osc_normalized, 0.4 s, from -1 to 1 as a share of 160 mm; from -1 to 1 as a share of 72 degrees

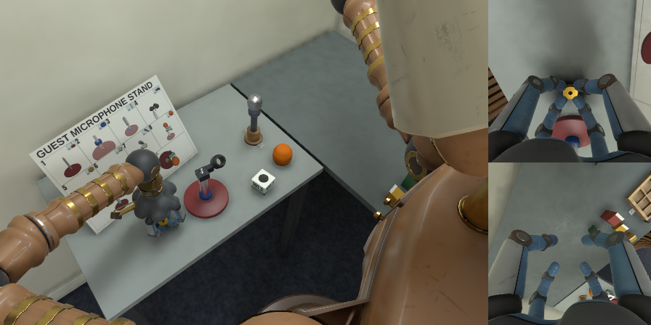R 120 -760 268, 0 0 -100, 31 95 0, 70, tips 0 -45 179, 45 0 179, 0 45 179, -45 0 179. L 608 65 18, 0 0 -100, 87 49 0, 24, tips 0 24 176, 22 -1 176, 0 -19 175, -21 1 176. Camera 103 276 973, 39 -45 -80, -75 -66 0

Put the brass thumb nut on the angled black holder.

[0.000, 0.000, 0.000, 0.000, 0.000, 0.000, 0.28, 0.000, 0.000, 0.000, 0.000, 0.000, 0.000, 0.000, 0.000, 0.000, 0.000, 0.000, 0.000, -0.006, -0.032, 0.316, 0.000, 0.000, 0.010, 0.91, 0.000, 0.000, 0.000, 0.006, -0.006, 0.006, -0.001, -0.006, 0.004, 0.000, 0.000, 0.000]
